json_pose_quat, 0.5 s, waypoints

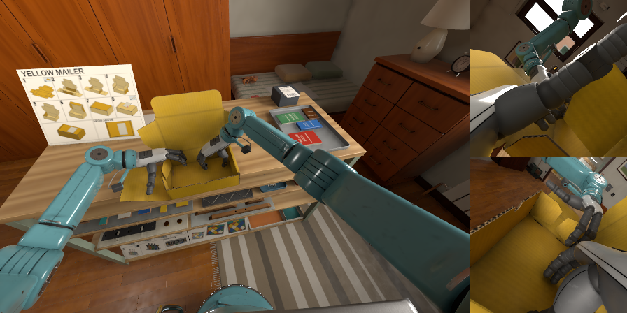R 560 47 837, 0 1 -100, -5 100 1, 54, tips 16 12 124, 21 80 125, 4 80 125. L 546 178 854, 17 -51 -84, -26 80 -54, 59, tips 122 0 32, 21 -74 125, 4 -74 126. Base. Head -4 48. Camera 156 -6 1332, 67 -5 -74, -7 -100 0
{"right": {"position": [0.560, 0.047, 0.837], "rotation": [0.001, -0.027, 1.000, 0.005], "gripper": 0.054, "thumb": [0.016, 0.012, 0.124], "index": [0.021, 0.080, 0.125], "middle": [0.004, 0.080, 0.125]}, "left": {"position": [0.546, 0.178, 0.854], "rotation": [0.045, -0.149, 0.948, -0.279], "gripper": 0.059, "thumb": [0.122, 0.000, 0.032], "index": [0.021, -0.074, 0.125], "middle": [0.004, -0.074, 0.126]}, "base": [0.000, 0.000, 0.000], "head": [-0.069, 0.840]}

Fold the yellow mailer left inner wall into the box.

{"right": {"position": [0.560, 0.046, 0.822], "rotation": [0.000, -0.028, 1.000, 0.009], "gripper": 0.039, "thumb": [0.011, 0.018, 0.125], "index": [0.021, 0.081, 0.125], "middle": [0.004, 0.081, 0.125]}, "left": {"position": [0.533, 0.206, 0.879], "rotation": [0.044, -0.180, 0.952, -0.244], "middle": [0.004, -0.074, 0.125]}}
